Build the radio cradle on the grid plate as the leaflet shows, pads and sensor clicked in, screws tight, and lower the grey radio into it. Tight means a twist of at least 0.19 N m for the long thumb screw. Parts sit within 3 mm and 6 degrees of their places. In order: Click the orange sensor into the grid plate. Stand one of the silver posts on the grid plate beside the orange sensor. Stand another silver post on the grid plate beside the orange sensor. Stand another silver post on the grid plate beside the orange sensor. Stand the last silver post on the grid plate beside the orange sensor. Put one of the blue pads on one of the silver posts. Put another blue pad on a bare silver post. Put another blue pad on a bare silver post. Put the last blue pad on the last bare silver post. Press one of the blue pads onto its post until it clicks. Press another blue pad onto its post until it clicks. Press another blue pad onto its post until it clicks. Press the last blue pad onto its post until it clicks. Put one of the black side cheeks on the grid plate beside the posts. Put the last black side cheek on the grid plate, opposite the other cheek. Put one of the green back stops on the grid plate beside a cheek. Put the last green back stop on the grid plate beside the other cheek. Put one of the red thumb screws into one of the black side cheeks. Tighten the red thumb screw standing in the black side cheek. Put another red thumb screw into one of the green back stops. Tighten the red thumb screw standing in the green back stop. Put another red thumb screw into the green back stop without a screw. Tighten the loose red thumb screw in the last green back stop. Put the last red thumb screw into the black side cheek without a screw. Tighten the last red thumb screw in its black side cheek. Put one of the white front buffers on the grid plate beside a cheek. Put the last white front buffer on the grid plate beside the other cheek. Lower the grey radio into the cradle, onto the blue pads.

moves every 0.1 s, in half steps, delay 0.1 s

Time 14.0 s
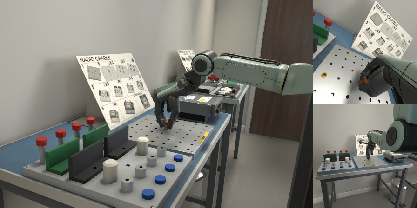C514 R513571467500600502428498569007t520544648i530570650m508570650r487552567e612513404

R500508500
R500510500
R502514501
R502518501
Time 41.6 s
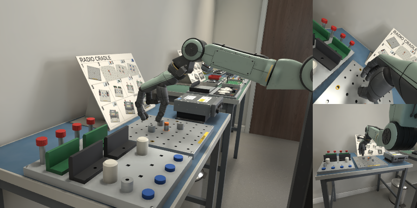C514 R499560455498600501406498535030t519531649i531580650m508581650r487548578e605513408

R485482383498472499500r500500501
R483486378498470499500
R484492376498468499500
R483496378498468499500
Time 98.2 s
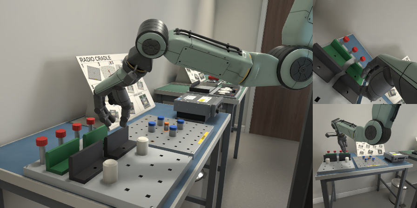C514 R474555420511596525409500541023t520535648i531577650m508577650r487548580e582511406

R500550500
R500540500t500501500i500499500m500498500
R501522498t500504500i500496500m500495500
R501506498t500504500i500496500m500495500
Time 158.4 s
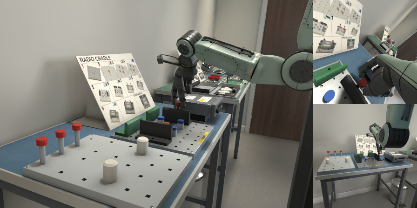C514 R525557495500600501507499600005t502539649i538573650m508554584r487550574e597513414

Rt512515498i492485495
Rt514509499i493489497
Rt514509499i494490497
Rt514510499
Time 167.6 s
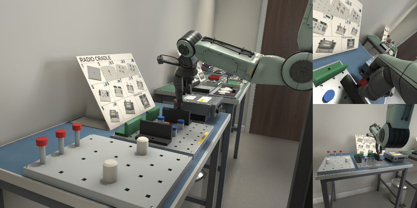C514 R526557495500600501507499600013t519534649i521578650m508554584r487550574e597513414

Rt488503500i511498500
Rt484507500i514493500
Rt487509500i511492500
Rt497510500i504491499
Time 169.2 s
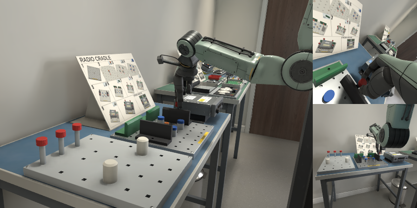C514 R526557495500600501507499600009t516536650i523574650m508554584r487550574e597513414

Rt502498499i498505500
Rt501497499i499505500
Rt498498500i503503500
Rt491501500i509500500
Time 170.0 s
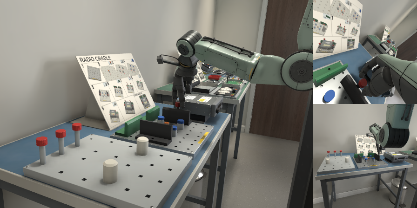C514 R525557495500600501507499600006t502538650i537574650m508554584r487550574e597513414

Rt511514498i493486496
Rt513514498i493486495
Rt514509500i494490497
Rt514509499
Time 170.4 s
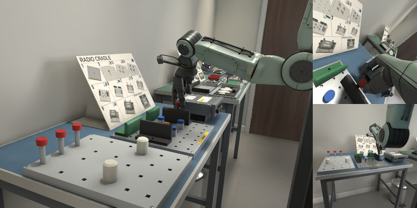C514 R525557495500600501507499600000t505543649i535569650m508554584r487550574e597513414

Rt515510498i494490496
R500502500t515511497i494489495
Rt515513496i493489494
Rt514514495i494488494
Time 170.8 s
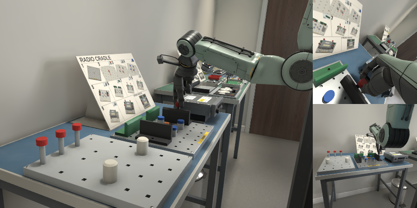C514 R526557495500600501507499600004t510540650i530572650m508554584r487550574e597513414

Rt513515495i495487495
Ri497486496
Rt510517495
Rt502499499i498502500
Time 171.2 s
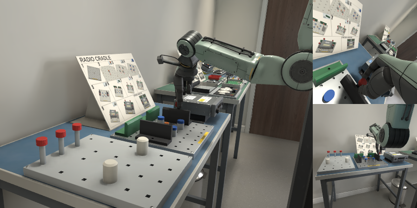C514 R526557495500600501507499600009t518537650i522575650m508554584r487550574e597513414

Rt500496500i499505500
Rt498496500i501505500
Rt493499500i506502500
Rt487503500i512497500
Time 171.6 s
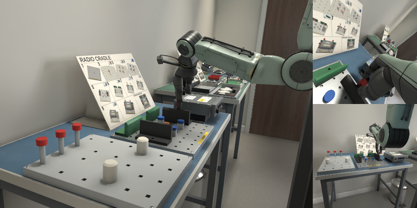C514 R525557495500600501507499600015t516533649i523580650m508554584r487550574e597513414

Rt485508500i514493500
Rt490509500i510492500
Rt499511499i502491499
Rt508514499i495487497
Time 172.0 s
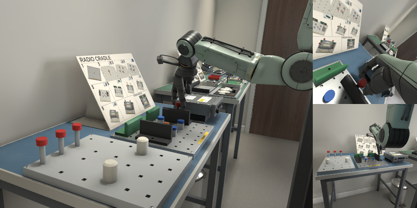C514 R526557495500600501507499600004t502540650i537572650m508554584r487550574e597513414

Rt513515498i493485495
Rt514509499i494489496
Rt514509499i494490496
Rt514509498
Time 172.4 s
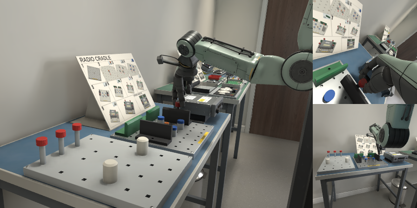C514 R526557495500600501507499600000t505543649i534569650m508554584r487550574e597513414

Rt514511497i494489495
Rt515513496i494489495
Rt515514496i494488495
Rt514515495i495487495
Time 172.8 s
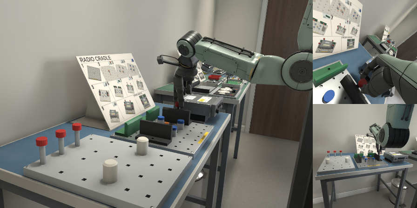C514 R526557495500600501507499600005t511539649i529573650m508554584r487550574e597513414

Ri496486495
Rt511517495
Rt503500500i497502500
Rt501497499i498505500
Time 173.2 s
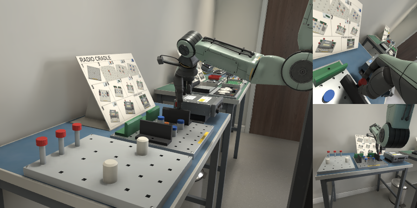C514 R526557495500600501507499600009t518536650i522575650m508554584r487550574e597513414

Rt501496499i500505500
Rt496498499i504503499
Rt489502500i510499500
Rt485506500i514494500
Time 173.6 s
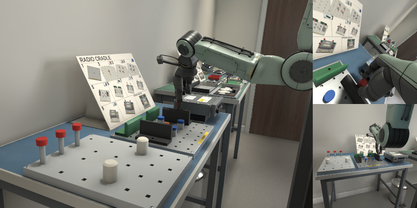C514 R525557495500600501507499600015t516533649i524580650m508554584r487550574e597513414

Rt487509500i513492500
Rt495509500i505491499
Rt505512500i497489498
Rt512515498i493486496
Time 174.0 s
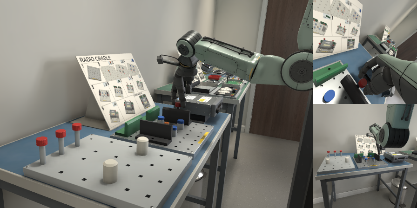C514 R525557495500600501507499600001t502542649i537570649m508554584r487550574e597513414

Rt515510499i494489497
hold
Rt514509499i494490496
Rt514511497i494489495
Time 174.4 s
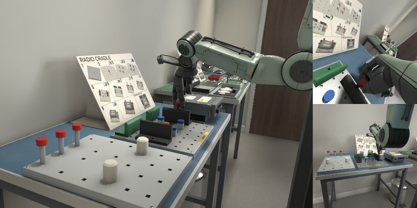C514 R526557495500600501507498600000t507542650i534569650m508554584r487550574e597513414

Ri493489495
Rt514513496i493488495
Rt514515496i494488495
Rt514517495i496487495
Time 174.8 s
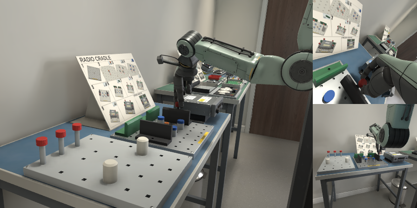C514 R526557495500600501507498600007t511538650i527573650m508554584r487550574e597513414

Ri497486495
Rt505500499i497501500
Rt502498499i498503500
Rt501496499i500505500
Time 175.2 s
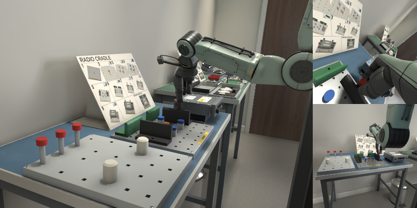C514 R526557495500600501507499600011t518535650i521576650m508554584r487550574e597513414

Rt499498500i503504500
Rt492500500i508501500
Rt486505500i513496500
Rt485508500i514492500
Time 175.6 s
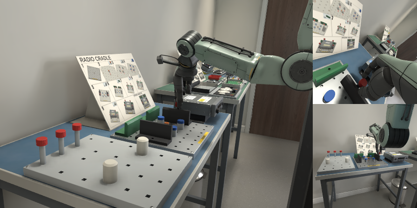C514 R525557495500600501507499600015t513533649i527580650m508554584r487550574e597513414

Rt491509500i508492500
Rt501511499i500490498
Rt510514498i494487496
Rt513515498i493485495
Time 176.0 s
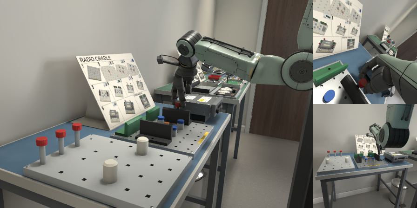C514 R526557495500600501507499600000t504544649i536569649m508554584r487550574e597513414

R500500500t514509500i494490497
Rt514509499i494490496
Rt515510498
Rt514511497i494489495
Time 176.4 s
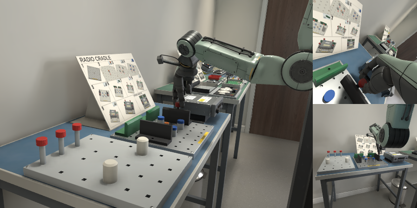C514 R526557495500600501507499600002t507542650i533571650m508554584r487550574e597513414

Rt514512496i493488495
Rt515514496
Rt514515495i495487495
Rt513517495i497486495
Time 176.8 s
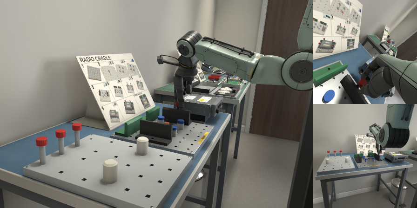C514 R526557495500600501507499600007t513537650i526574650m508554584r487550574e597513414

Ri498485495
Rt503499500i498502500
Rt501496499i499505500
Ri500505500
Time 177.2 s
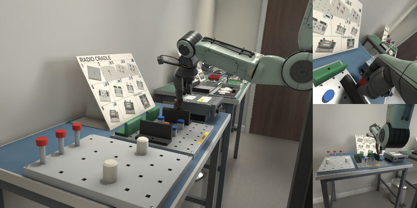C514 R526557495500600501507499600011t518535650i521576650m508554584r487550574e597513414

Rt495499500i505502500
Rt488503500i511498500
Rt485507500i515494500
Rt488508500i512492500
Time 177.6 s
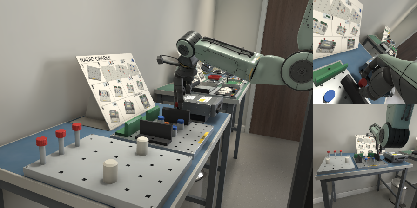C514 R525557495500600501507499600012t510535649i530578650m508554584r487550574e597513414

Rt497509500i504491499
Rt507513499i496488497
Rt512515498i492485495
Rt514510499i493489496
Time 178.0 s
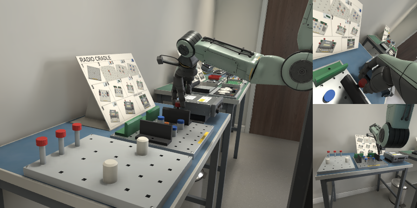C514 R526557495500600501507499600000t504544649i536568649m508554584r487550574e597513414

Rt513508499i494490496
Rt513509498
Rt513510497i494490495
Rt513512496i494489495
